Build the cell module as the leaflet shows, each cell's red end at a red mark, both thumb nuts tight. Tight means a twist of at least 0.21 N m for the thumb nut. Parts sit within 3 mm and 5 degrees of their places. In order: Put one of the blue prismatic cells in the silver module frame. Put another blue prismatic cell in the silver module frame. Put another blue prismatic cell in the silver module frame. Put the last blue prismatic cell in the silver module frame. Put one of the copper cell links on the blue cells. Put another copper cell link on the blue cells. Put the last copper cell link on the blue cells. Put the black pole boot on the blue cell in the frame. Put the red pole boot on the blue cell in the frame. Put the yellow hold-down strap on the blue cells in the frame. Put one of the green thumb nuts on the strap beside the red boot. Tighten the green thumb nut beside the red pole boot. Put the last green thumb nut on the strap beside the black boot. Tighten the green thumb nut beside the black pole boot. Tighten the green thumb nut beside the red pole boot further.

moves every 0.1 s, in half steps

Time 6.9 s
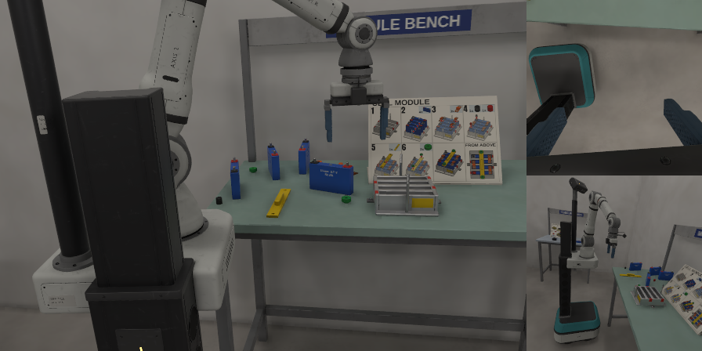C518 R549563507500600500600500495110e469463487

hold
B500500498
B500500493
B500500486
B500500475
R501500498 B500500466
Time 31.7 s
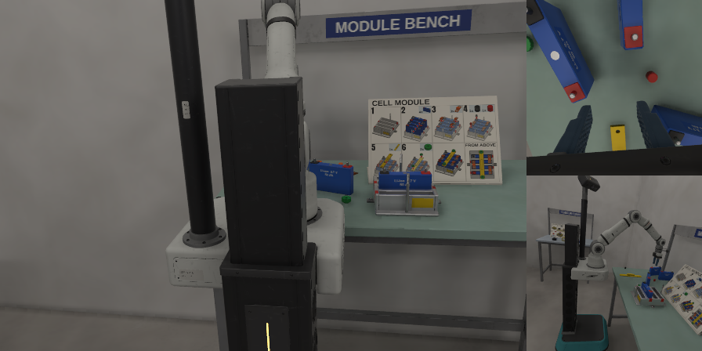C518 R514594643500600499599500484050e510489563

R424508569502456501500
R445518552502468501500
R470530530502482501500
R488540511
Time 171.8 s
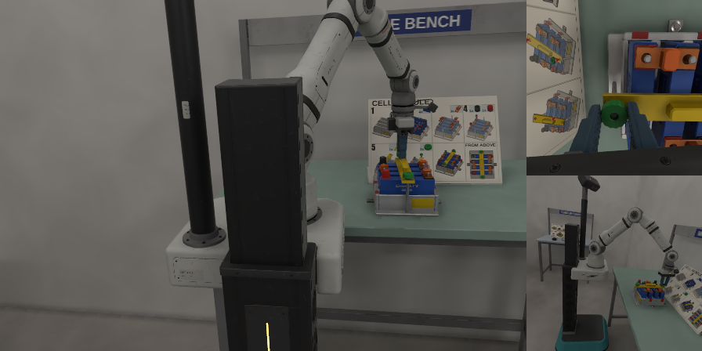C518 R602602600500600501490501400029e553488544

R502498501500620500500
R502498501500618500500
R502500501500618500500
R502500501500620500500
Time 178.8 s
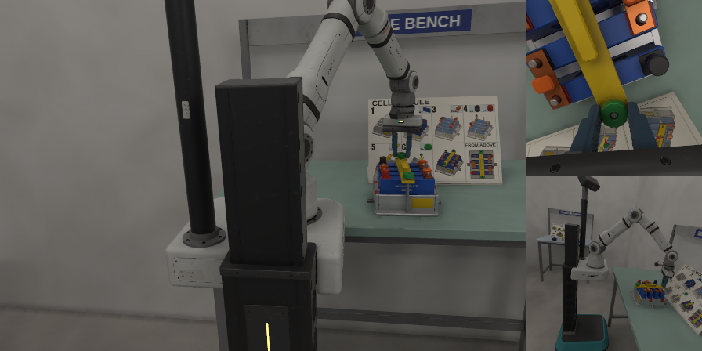C518 R604603600501600500412501548030e553488544

R500500500500456500500
R500500500500406500500
R500498500500384500500
R498498499500380500500
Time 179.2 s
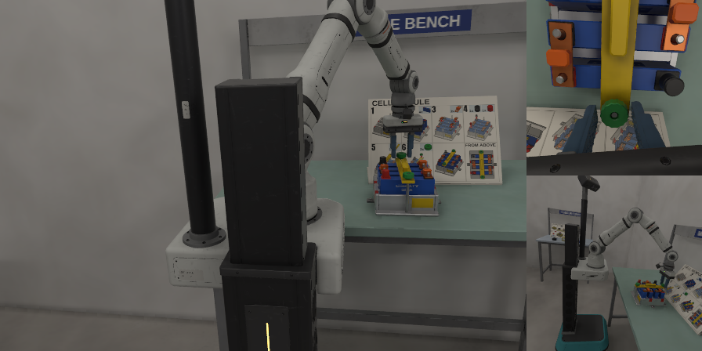C518 R603603601501600500400501494037e553488544

R498500499500380500500
R500500500500382500500
R500500500500382500500
R501500498500380500500
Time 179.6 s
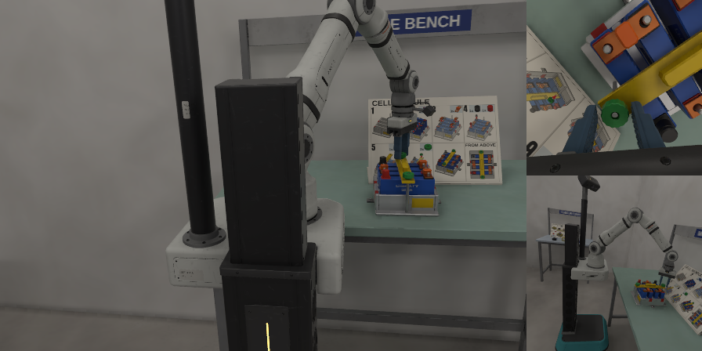C518 R603603601500600501442501419037e553488544

R501498498500380500500
R500498500500382500500
R500500500500382500500
R500500500500380500500
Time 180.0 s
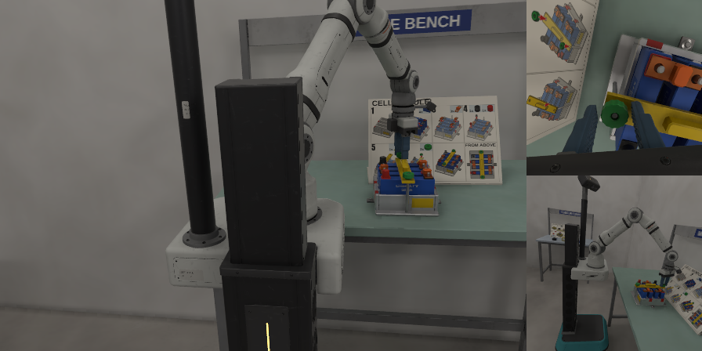C518 R602602600500600501526501404037e553488544

R500500500498380499500
R500500500498382499500
R500500500500382500500
R500498500500380500500
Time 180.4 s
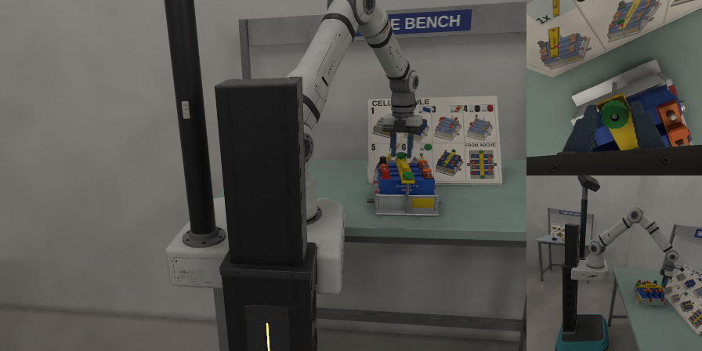C518 R602603600500600500592500460037e553488544

R500498500500380500500
R498500499500382500500
R500500500500382500500
R500500500500380500500
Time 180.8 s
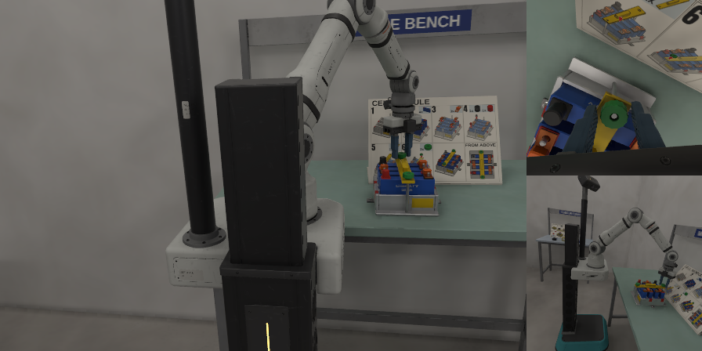C518 R603602599500600500589500546037e553488544

R500500500500380500500
R500500500500382500500
R500498500500382500500
R500498500500380500500
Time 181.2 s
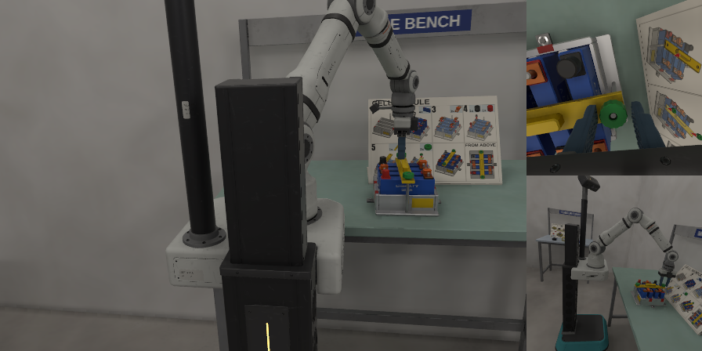C518 R603602599500600499520501598037e553488544

R500500500500380500500
R498500499500390500462
R498500499502430501500
R500498500502472501500
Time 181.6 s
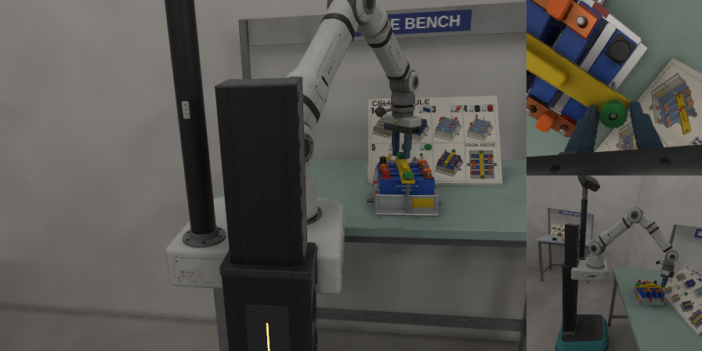C518 R604602600500600500448500585031e553488544

hold
hold
hold
hold
R502500501500550500500
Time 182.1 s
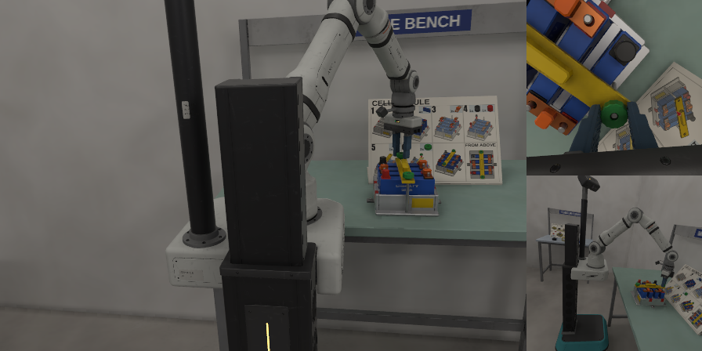C518 R604602599500600500449500586028e553488544

R502500501500600500500
R502500501500620500500
R502500501500622500500
R502500501500622500500
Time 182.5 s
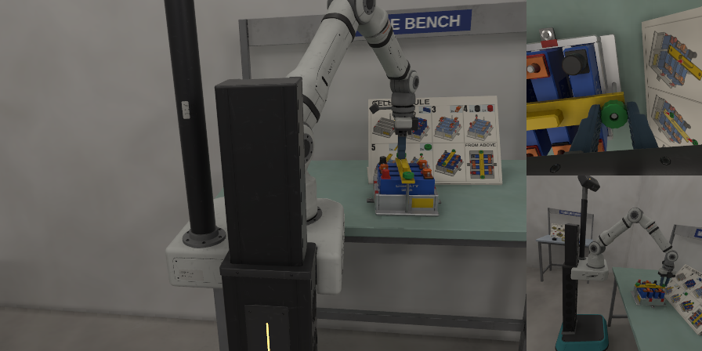C518 R603602599500600500533500594028e553488544

R502500501500622500500
R502500501500620500500
R501500498500620500500
R501500498500622500500
